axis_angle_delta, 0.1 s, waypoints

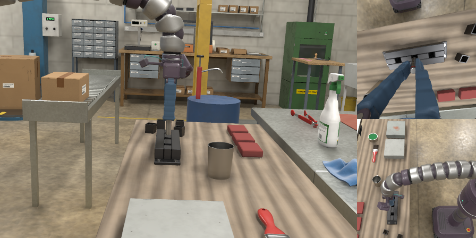R 721 58 1014, -1 0 -100, 0 100 0, 16. Camera 709 -1291 1314, 3 98 -22, 100 -2 4

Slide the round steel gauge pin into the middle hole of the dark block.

position: 0.0 0.2 -0.2; rotation: 0.34 -0.94 0.03 0.6; gripper: 0.0
